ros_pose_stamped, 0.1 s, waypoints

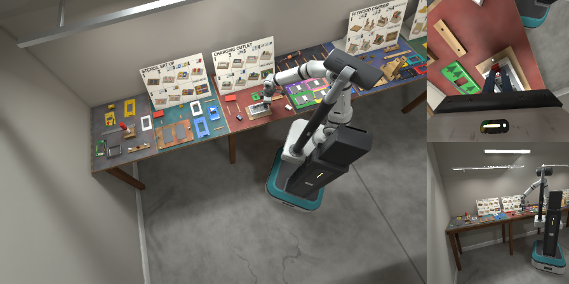R 139 423 49, 0 0 -100, -97 -24 -1, 13. Base. Camera -715 314 1226, 36 25 -90, 40 -91 -9
pose: {position: {x: 0.1392, y: 0.4231, z: 0.0492}, orientation: {x: -0.787, y: 0.617, z: -0.001, w: 0.003}}
gripper: {position: 0.0133}
base: {forward: 0.0000, left: 0.0000, turn_left: 0.000}

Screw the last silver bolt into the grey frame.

pose: {position: {x: 0.1392, y: 0.4230, z: 0.0490}, orientation: {x: -0.981, y: 0.193, z: -0.002, w: 0.004}}
base: {forward: -0.0004, left: 0.0000, turn_left: 0.000}
